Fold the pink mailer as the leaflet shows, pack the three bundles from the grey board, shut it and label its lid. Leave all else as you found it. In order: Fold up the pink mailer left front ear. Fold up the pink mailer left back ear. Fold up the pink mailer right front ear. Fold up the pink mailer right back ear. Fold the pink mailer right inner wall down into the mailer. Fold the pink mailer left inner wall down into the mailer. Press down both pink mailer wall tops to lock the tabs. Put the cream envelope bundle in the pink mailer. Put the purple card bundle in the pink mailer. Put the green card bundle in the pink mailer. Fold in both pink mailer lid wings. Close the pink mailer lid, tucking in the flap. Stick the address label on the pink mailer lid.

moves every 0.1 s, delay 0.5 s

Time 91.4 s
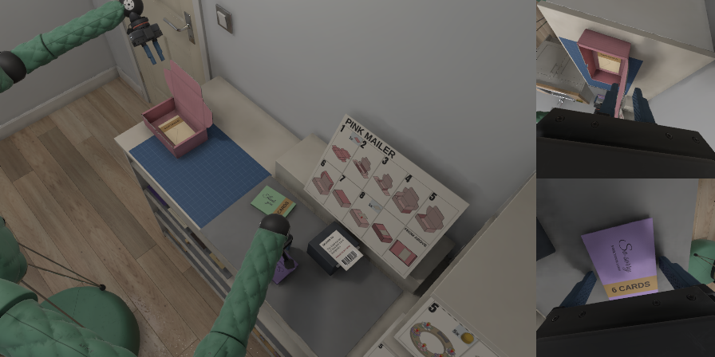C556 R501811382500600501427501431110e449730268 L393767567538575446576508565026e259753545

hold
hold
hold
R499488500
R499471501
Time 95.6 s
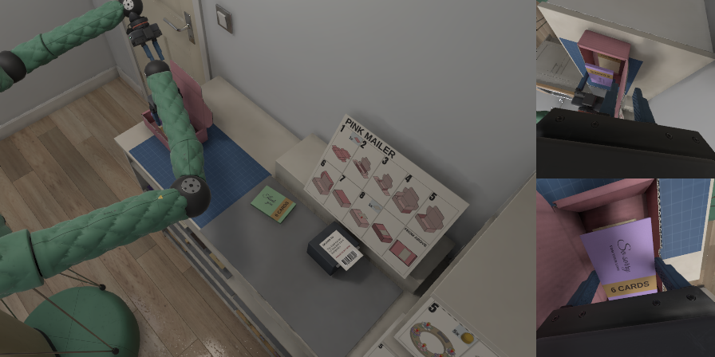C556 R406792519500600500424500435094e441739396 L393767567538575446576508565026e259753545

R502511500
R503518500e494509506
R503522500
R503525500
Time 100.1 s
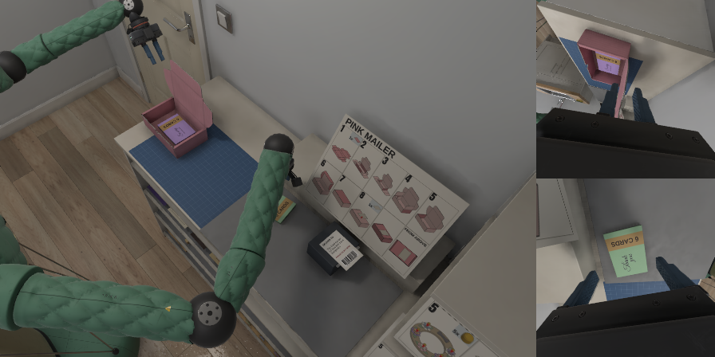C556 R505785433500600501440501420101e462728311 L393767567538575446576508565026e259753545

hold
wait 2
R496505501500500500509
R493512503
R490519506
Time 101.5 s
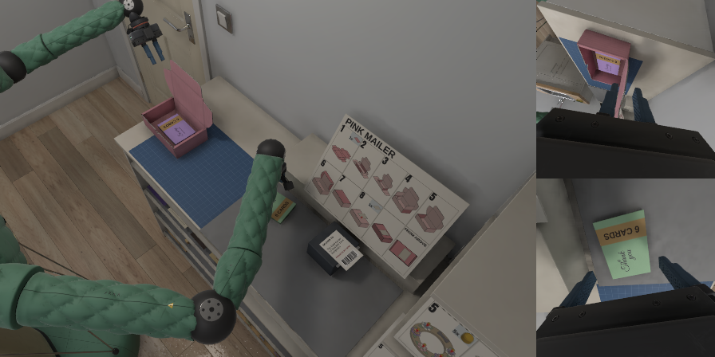C556 R498800438500600500439500421110e461735315 L393767567538575446576508565026e259753545

hold
hold
hold
hold
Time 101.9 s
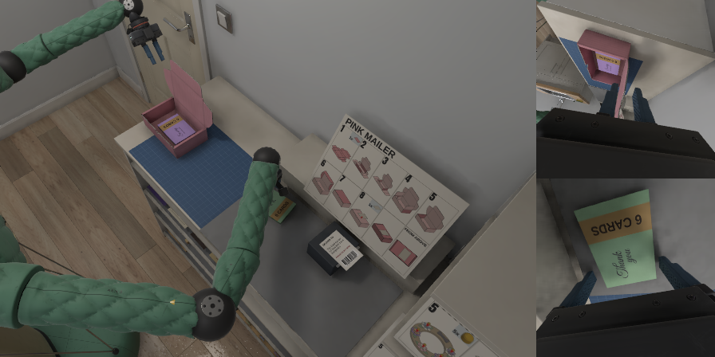C556 R497810439500600500439500421110e461739317 L393767567538575446576508565026e259753545

hold
hold
hold
R500498499500500500470
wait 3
R498490498
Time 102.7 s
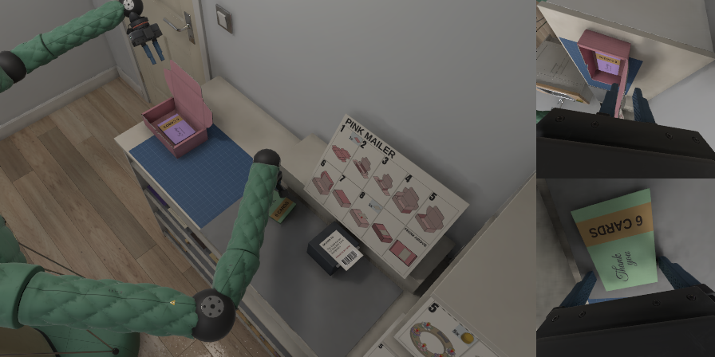C556 R497811439500600500439500421110e461739316 L393767567538575446576508565026e259753545

R496474496
R492454496
R486440497e503481501
R472446507500501500500e503484509
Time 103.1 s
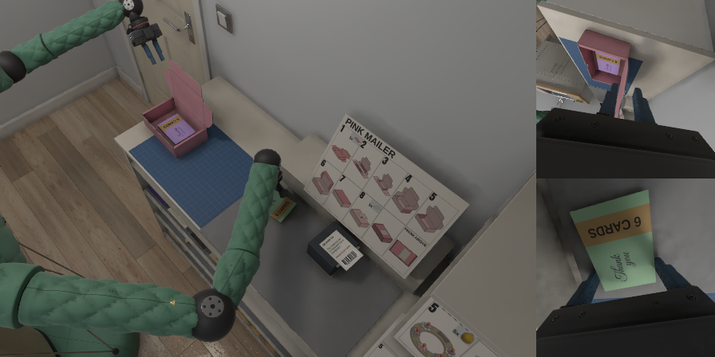C556 R497811439500600500439500421094e461739317 L393767567538575446576508565026e259753545

R455467524500503500500e503493527
R443486537499504500500e502502540
R440496541499505500500e500508544
R439499541500505500500e498511546
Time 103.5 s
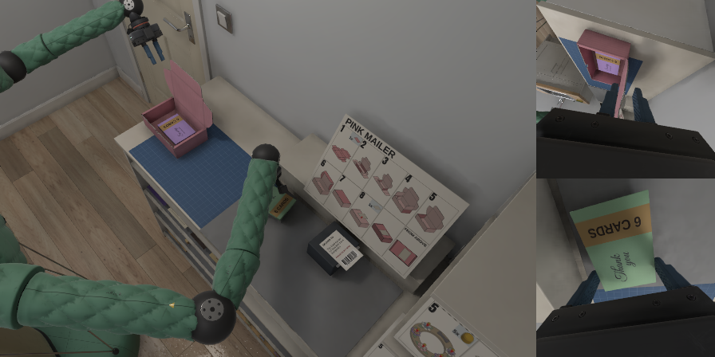C556 R494797438500600501439501421094e461732313 L393767567538575446576508565026e259753545

R440500538501504501500e497509546
R439501538501504501500e495509550
R441501540500504500500e492511555
R443501544500504500500e489510561
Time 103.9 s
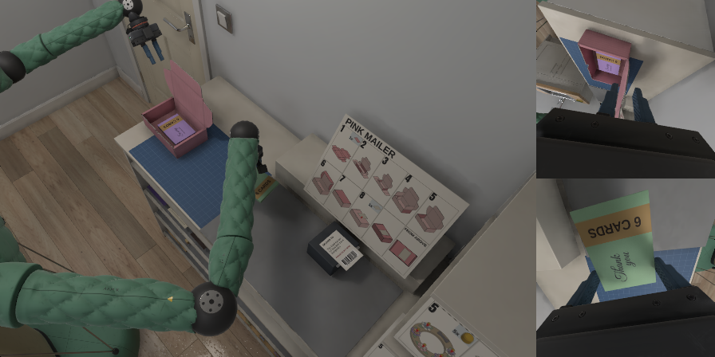C556 R478785447501600500436501423094e462730320 L393767567538575446576508565026e259753545

R447502549500504500500e486510562
R452503552e482509565
R455504555501502500500e478508566
R456504557501502500500e473508568
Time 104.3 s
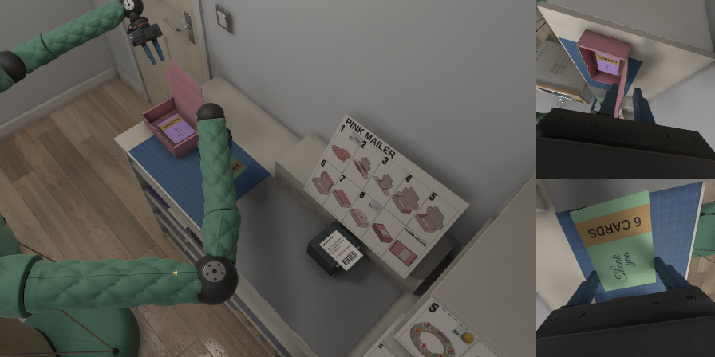C556 R448785468501600500430501429094e461734343 L393767567538575446576508565026e259753545

R459504556e470506565
R461504552501501500500
R468504544501502500500
R475503534
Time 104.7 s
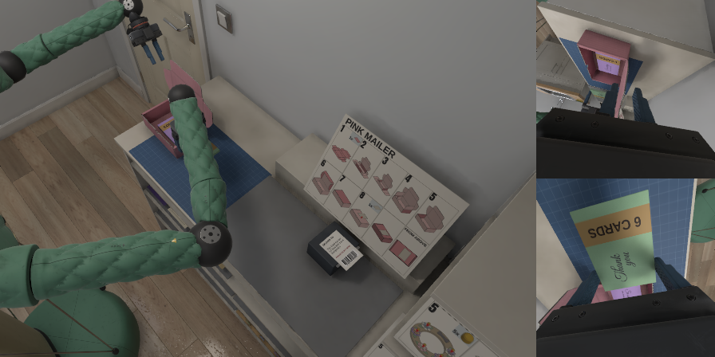C556 R426787491500600500427500432094e454737370 L393767568538575446576508565026e259753545

R483501522
R492499510
R497498502
hold
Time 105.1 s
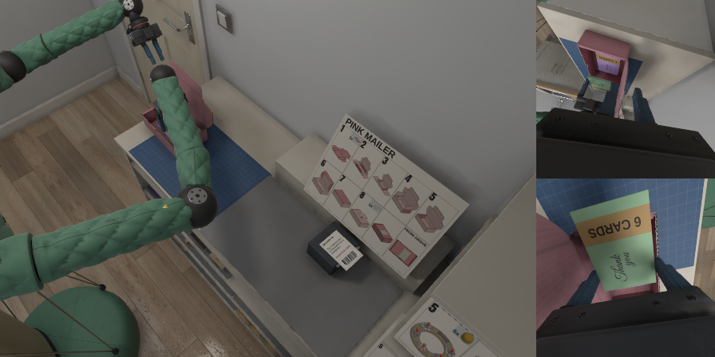C556 R408790515500600500425500434094e442738395 L393767567538575446576508565026e259753545

R500498498
hold
R500501499
R501506499
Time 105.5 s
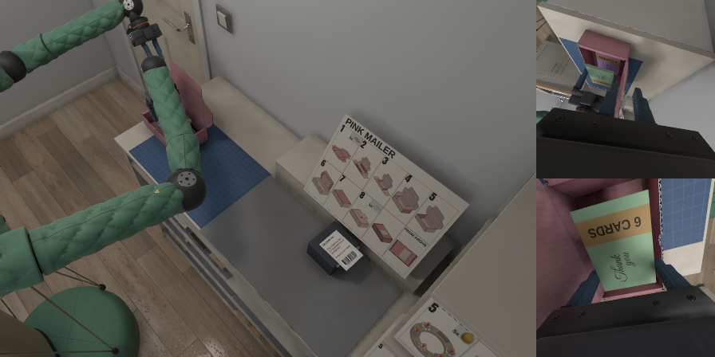C556 R402791525500600500424500435094e438739402 L393767567538575446576508565026e259753545

R502512500
R502518500e493508507
R502521500
R502521500
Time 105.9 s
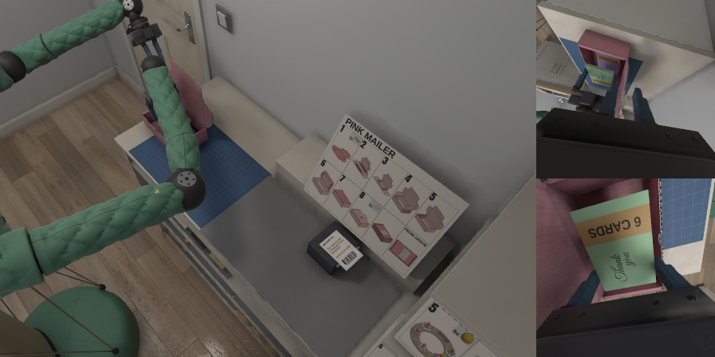C556 R402791525500600500424500434094e438739402 L393767567538575446576508565026e259753545

R502518500
R501512500
R500507499
hold
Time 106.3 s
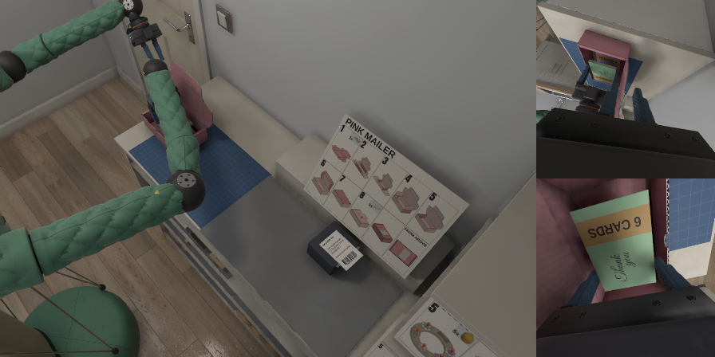C556 R403798525500600500424500435094e437742402 L393767567538575446576508565026e259753545

hold
hold
R500499498500501500514
R500499498500501500507
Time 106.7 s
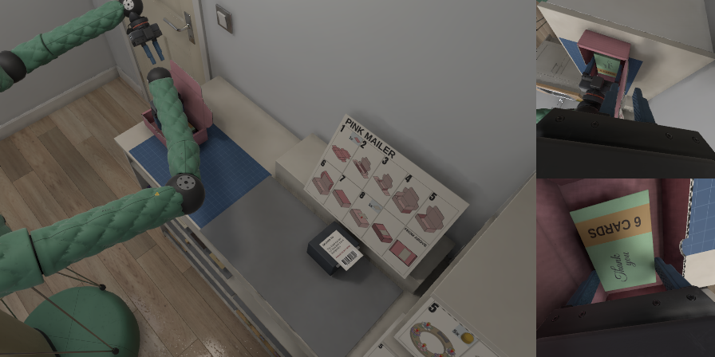C556 R404805526500600500424500435094e436745402 L393767567538575446576508565026e259753545

hold
R500499499
R499490499
R498474499
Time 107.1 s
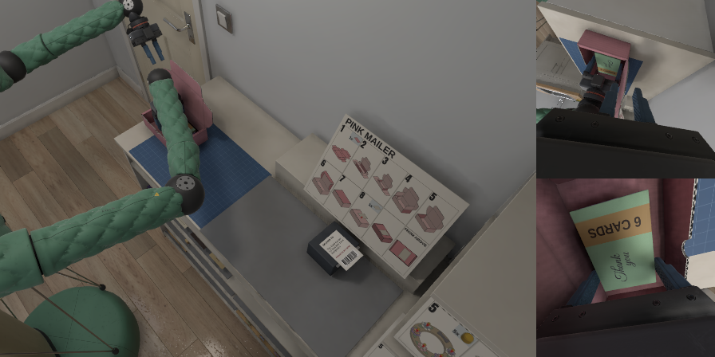C556 R404806526500600500424500435094e436746402 L393767567538575446576508565026e259753545

R501458494501500500500
R507448486502500502500e511479492
R517452473504500504500
R526462459507500506500
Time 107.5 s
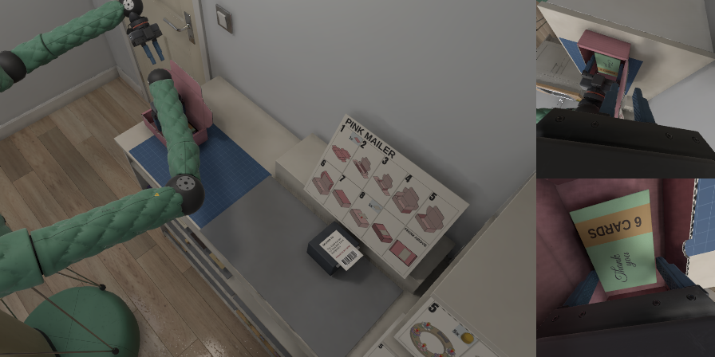C556 R404806526500600500424500435101e436746402 L393767567538575446576508565026e259753545

R532473450508500507500
R534477450509500508500
R535476455509499509500e521507442
R540473458511500510500e518505441
